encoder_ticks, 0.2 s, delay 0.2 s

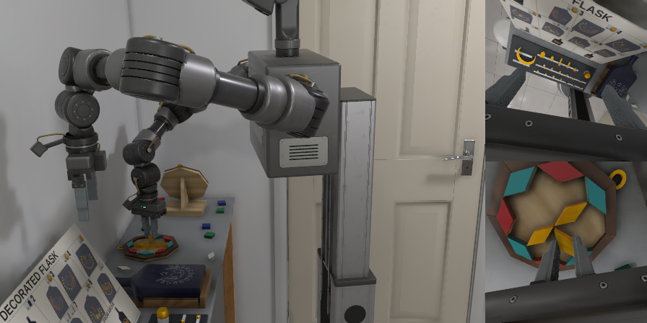R joints 67 42 -105 92 -60 -17 79, 460 -321 44, 0 0 -100, 86 -52 0, 20. L joints 114 37 -108 100 -83 18 151, 531 292 395, 0 0 -100, 0 -100 0, 110. Torso joints 934. Base. Camera 309 1408 814, -9 -95 -29, -99 10 -3
2816,2522,854,3092,1362,1849,2947,20,3348,2468,816,3188,1099,2257,3769,110,934,0,0,2048

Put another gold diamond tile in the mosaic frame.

2810,2519,854,3084,1368,1848,2941,15,3348,2468,816,3188,1099,2257,3769,110,934,0,0,2048
